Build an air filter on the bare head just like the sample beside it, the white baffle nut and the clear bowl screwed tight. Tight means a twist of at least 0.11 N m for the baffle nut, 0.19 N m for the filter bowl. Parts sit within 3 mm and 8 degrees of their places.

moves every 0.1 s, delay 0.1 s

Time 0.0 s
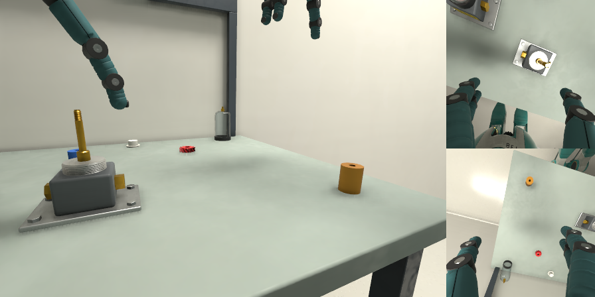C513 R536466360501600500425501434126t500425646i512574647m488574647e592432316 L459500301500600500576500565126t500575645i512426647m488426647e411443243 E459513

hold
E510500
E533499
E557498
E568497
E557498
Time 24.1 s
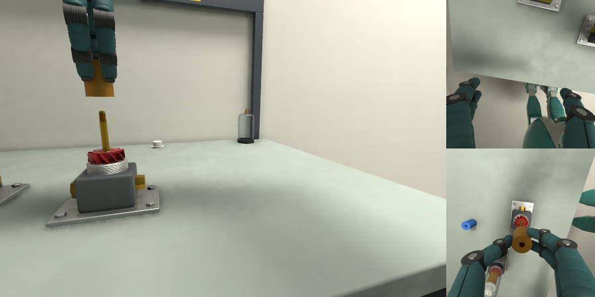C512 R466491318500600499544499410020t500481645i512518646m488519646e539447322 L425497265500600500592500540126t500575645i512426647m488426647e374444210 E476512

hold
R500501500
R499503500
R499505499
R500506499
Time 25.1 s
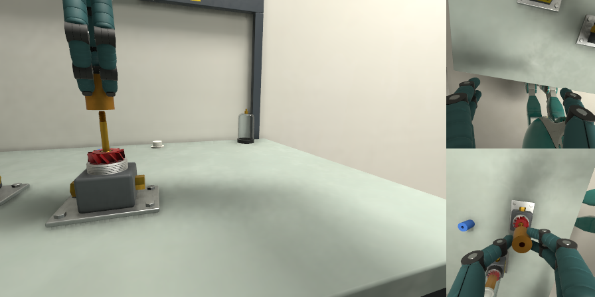C512 R466495318500600500544500410020t500481645i512518646m488519646e539449322 L425497265500600500592500540126t500575645i512426647m488426647e374444210 E476512

R500505500
R500505500
R500505500
R500505500
R500505500
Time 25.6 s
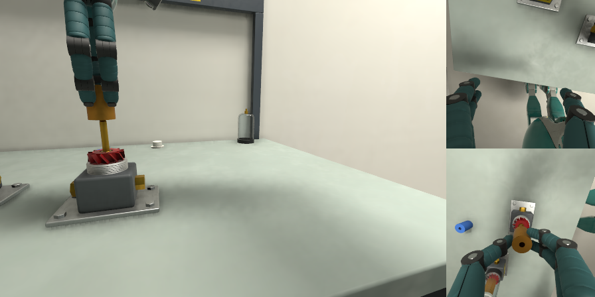C512 R466498318500600500544500410020t500481645i512518646m488519646e539450323 L425497265500600500592500540126t500575645i512426647m488426647e374444210 E476512

R500505500
R500505500
R500505500
R500505500
R500505500
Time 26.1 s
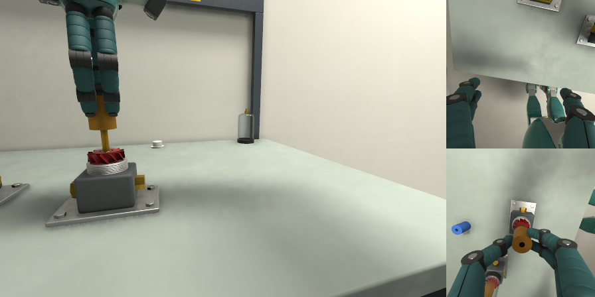C512 R466501318500600500544500410020t500481645i512518646m488519646e540452323 L425497265500600500592500540126t500575645i512426647m488426647e374444210 E476512

R500506500
R500506500
R500505500
R500505500
R500505500
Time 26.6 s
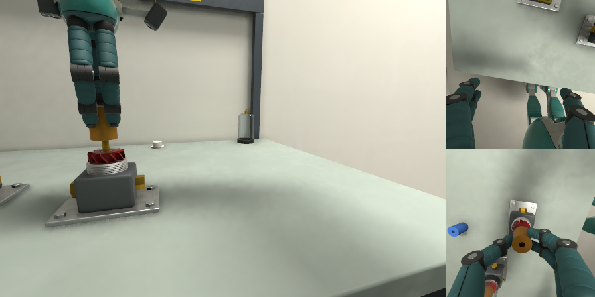C512 R466504318500600500544500410020t500481645i512518646m488519646e540454324 L425497265500600500592500540126t500575645i512426647m488426647e374444210 E476512

R500505500
R500505499
R500505499
R500505500
R500505500
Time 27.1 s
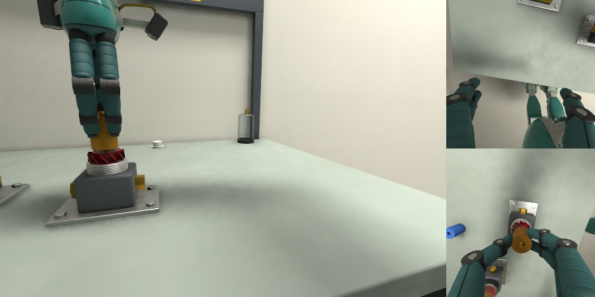C512 R466507318500600500544500410020t500481645i512518646m488518646e540455324 L425497265500600500592500540126t500575645i512426647m488426647e374444210 E476512

R500505500
R500504500
R500500500
hold
R500500500
hold
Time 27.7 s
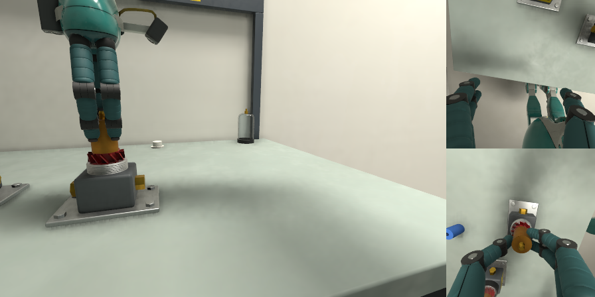C512 R466508318500600500544500410020t500481645i512518646m488518646e540456324 L425497265500600500592500540126t500575645i512426647m488426647e374444210 E476512

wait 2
Rt500516494i500488496m500488496
Rt500507498i500495499m500495499
Rt500499500i500501500m500501500
Rt500498500i500502500m500502500
R500500500t500497500i500503500m500503500
Rt500497500i500504500m500504500
Rt500491500i500510500m500509500
Ri500508500m500507500
Rm500505500
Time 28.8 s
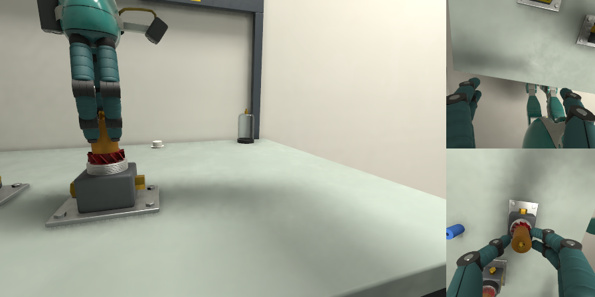C512 R466508318500600500544500410036t500473646i512526647m488526647e540456324 L425497265500600500592500540126t500575645i512426647m488426647e374444210 E476512

hold
hold
R500499500
R500497500
R500490500
R500482500
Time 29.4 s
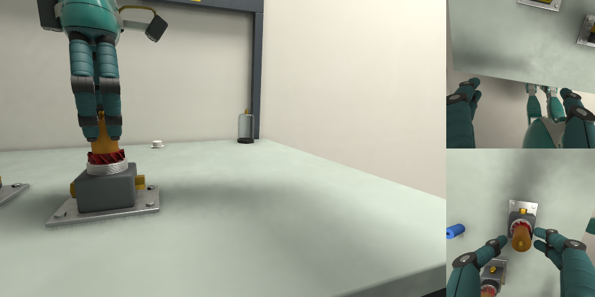C512 R466507318500600500544500410043t500469646i512529647m488529647e540455324 L425497265500600500592500540126t500575645i512426647m488426647e374444210 E476512

R500473500
R500468500
R500471500
R500478500
R500487500
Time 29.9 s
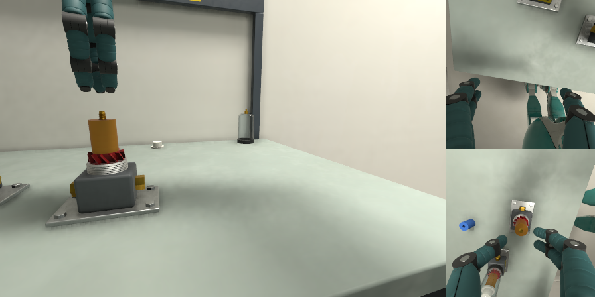C512 R466493318500600500544500410043t500469646i512529647m488529647e539449322 L425497265500600500592500540126t500575645i512426647m488426647e374444210 E476512

hold
hold
hold
B502500503
B510498514
B523495531
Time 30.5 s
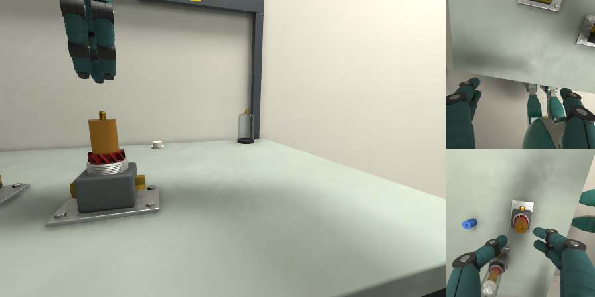C512 R466491318500600500544500410043t500469646i512529647m488529647e539447322 L425497265500600500592500540126t500575645i512426647m488426647e374444210 E476512

B536494548
B545493560
B549492565
B547492563
B540494554
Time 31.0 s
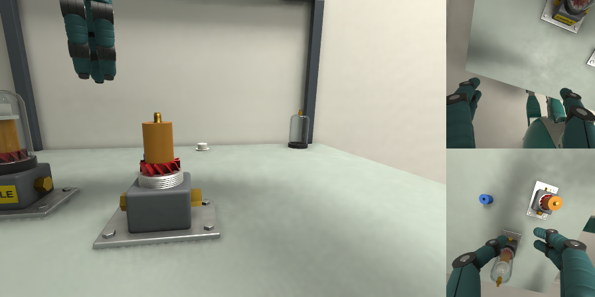C512 R466491318500600500544500410043t500469646i512529647m488529647e539447321 L425497265500600500592500540126t500575645i512426647m488426647e374444210 E476512

B530495540
B516497522
hold
hold
hold
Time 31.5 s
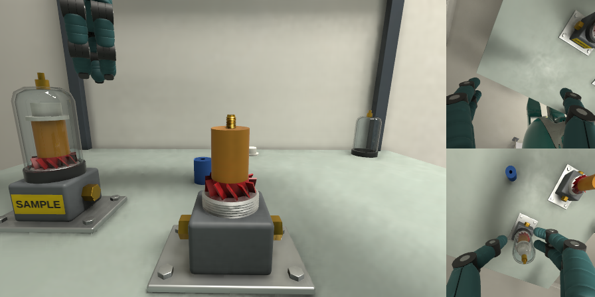C512 R466491318500600499544499410043t500469646i512529647m488529647e539447321 L425497265500600500592500540126t500575645i512426647m488426647e374444210 E476512

hold
hold
hold
hold
R508503510500501500500t500501500i500499500m500499500
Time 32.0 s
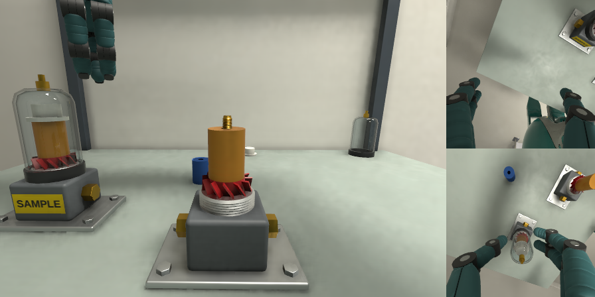C512 R466491318500600500544500410043t500469646i512529647m488529647e539447322 L425497265500600500592500540126t500575645i512426647m488426647e374444210 E476512

R517508522500503500500t500504499i500496499m500497499
R524512531500508500500t500501500i500499500m500499500
R526512535500512500500t500504499i500497499m500497499
R526512534500516500500t500500501i500501500m500500501
R525511532500518500500
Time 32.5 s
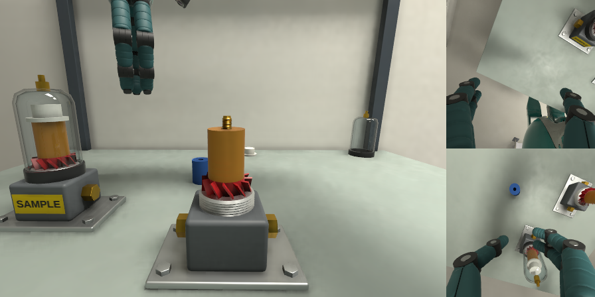C512 R474494328500600500537500407039t500471645i512527647m488528646e548450324 L425497265500600500592500540126t500575645i512426647m488426647e374444210 E476512

R524511531500519500500t500499500
R523510530500519500500
R523511530501519500500
R522510530501519500500
R523511529500519500500
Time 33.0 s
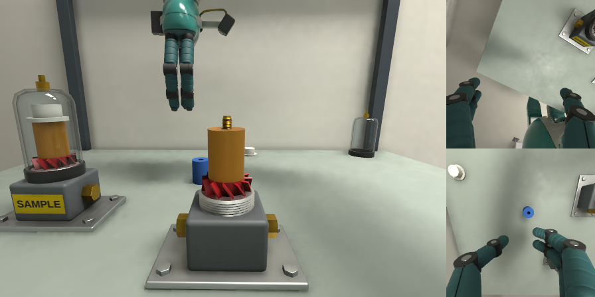C512 R488501346499600500500500400039t500472645i512528646m488528647e559453325 L425497265500600500592500540126t500575645i512426647m488426647e374444210 E476512

R523510529500518500500
R523510530500518499500
R522510530500519500500
R522511529500519500500
R523511529501519500500
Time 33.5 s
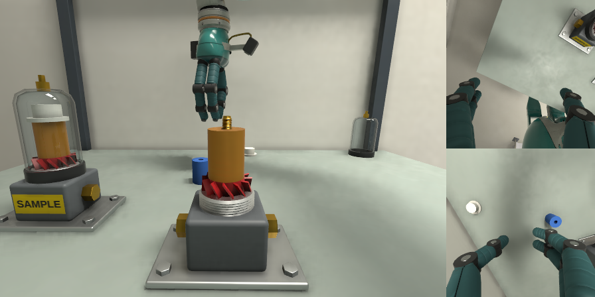C512 R501506362500600499466499406039t500472645i512528646m488528647e565456326 L425497265500600500592500540126t500575645i512426647m488426647e374444210 E476512

R523511530501519500500
R523511531500518500500
R524514532500517500500
R525515532501515499500
R521515527501510499500
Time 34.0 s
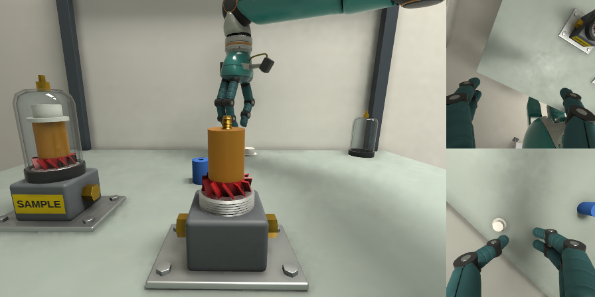C512 R513513378499600499436499423039t500472645i512528646m488528647e566460326 L425497265500600500592500540126t500575645i512426647m488426647e374444210 E476512

R514514519500506500500
R507509510
R502503503
hold
hold
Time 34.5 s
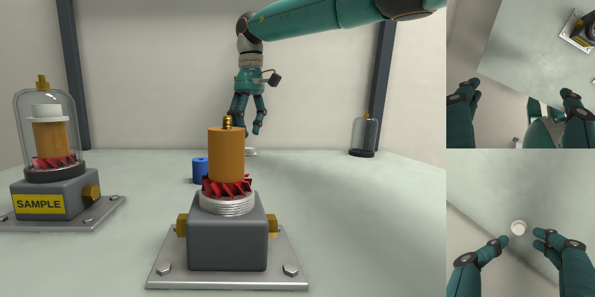C512 R520518387500600499428499430039t500472645i512528646m488528647e563463327 L425497265500600500592500540126t500575645i512426647m488426647e374444210 E476512

R501508501
R503516502
R503521501
R502521501
R501517500
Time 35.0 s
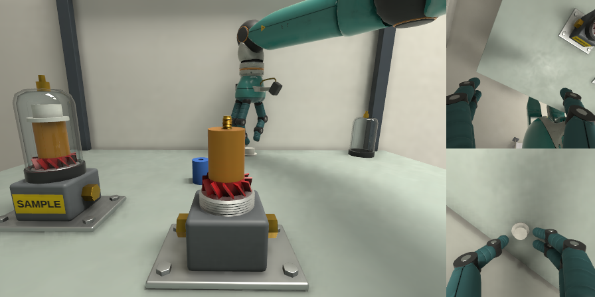C512 R521524387500600499428500430039t500472645i512528646m488528647e564466327 L425497265500600500592500540126t500575645i512426647m488426647e374444210 E476512

R501512500
R500506500
hold
hold
hold
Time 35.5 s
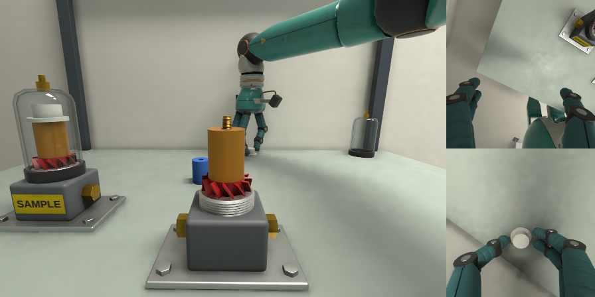C512 R521529387500600500428500430039t500472645i512528646m488528647e564468327 L425497265500600500592500540126t500575645i512426647m488426647e374444210 E476512

Rt500504500i500495500m500494499
hold
Rt500504500m500494499
Rt500504500i500495500m500495500
Rt500504500m500496500
Rt500504500i500496500m500496500
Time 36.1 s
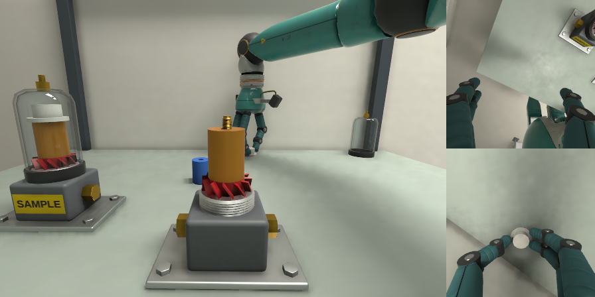C512 R521529387500600500428500430027t500477645i512521646m488520646e564468327 L425497265500600500592500540126t500575645i512426647m488426647e374444210 E476512

Rt500504500i500495500m500496500
Rt500502500m500496500
Rt500499500i500495500m500501500
Ri500495500
R500499500t500505499i500498499m500496499
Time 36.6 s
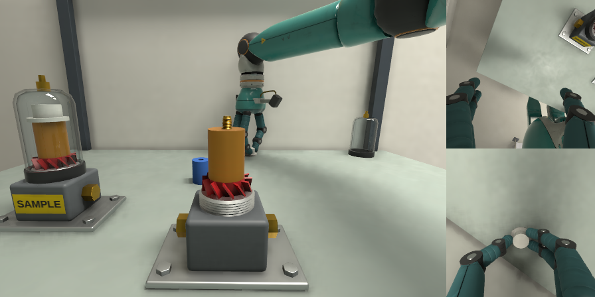C512 R521529387500600500428500430021t500479646i512517647m488518647e564468327 L425497265500600500592500540126t500575645i512426647m488426647e374444210 E476512

R500498500t500515495i500493497m500489497
R499491497t500515495i500492497
R498480491500498500500t500515494i500490496m500488496
R497470481500495500500t500515493i500489495m500487495
R494465469500491500500t500516494i500488495m500486495e524478494
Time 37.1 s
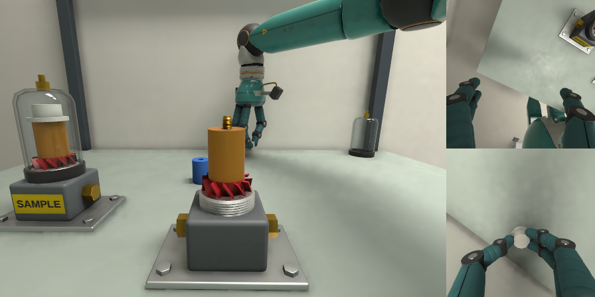C512 R521524385500600500430500429017t500482645i512515646m488517647e566466327 L425497265500600500592500540126t500575645i512426647m488426647e374444210 E476512

R493466460500486500500e526479493
R493470458500483500500t500517493i500486495m500484494e521482494
R493473459499481500500t500520491i500485494m500482493
R492476460499481500500t500522490i500483493m500481492
R492477459499480500500
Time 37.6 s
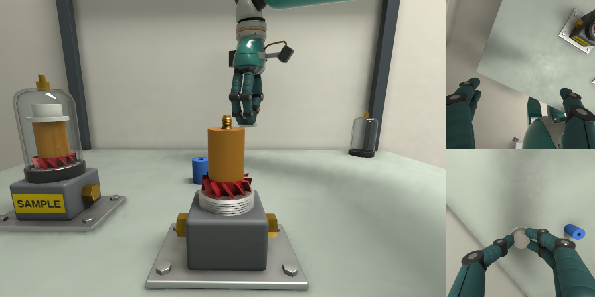C512 R517507364500600501453501412017t500482645i512515646m488517647e578456323 L425497265500600500592500540126t500575645i512426647m488426647e374444210 E476512

R492479458499480500500
R492481458499481500500
R492483457499481500500
R492486456499481500500
R492488456499480500500t500520491i500486494m500482493
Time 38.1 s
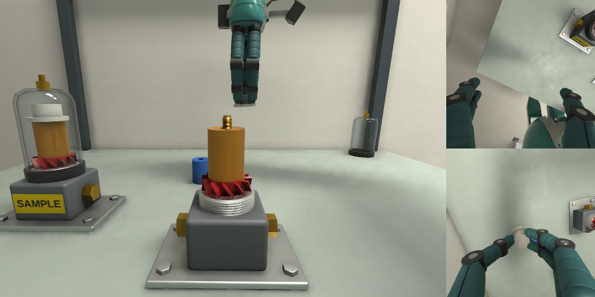C512 R513497341500600501487501401016t500482645i512514646m488517646e582451321 L425497265500600500592500540126t500575645i512426647m488426647e374444210 E476512

R492491455499480500500t500518492i500487495m500483494
R492494454499481500500t500520491i500486494m500482493e497493499
R492497454499481500500t500517493i500488495m500484494e492493500
R491500453499481500500t500520492i500486495m500482493e491493501
R491502451499482500500t500522490i500484494m500480492e485497503
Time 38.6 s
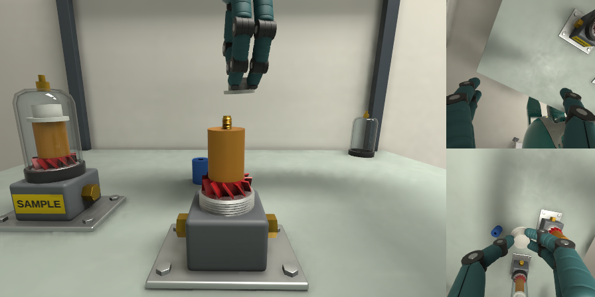C512 R508493317500600500523500403017t500482645i512514646m488517647e582448320 L425497265500600500592500540126t500575645i512426647m488426647e374444210 E476512

R491502449500485500500t500520492i500486495m500482493e481497504
R492505455499489500500t500522490i500484494m500480492e480496503
R494505467499493500500
R497505480499496500500
R499503491t500516493i500489495m500484494
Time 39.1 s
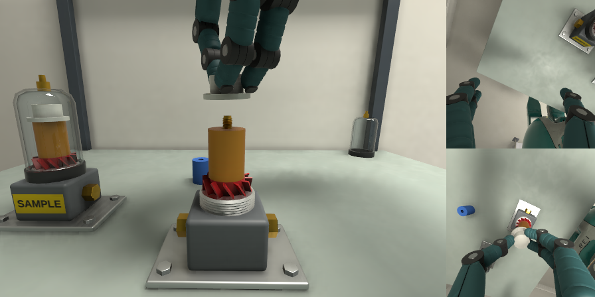C512 R504495295500600500543500410016t500482645i512514646m488517647e573445322 L425497265500600500592500540126t500575645i512426647m488426647e374444210 E476512

Rt500515494i500490496m500485494
hold
hold
R500501501498500500500
R500503502496500501500
R501505502496500501500
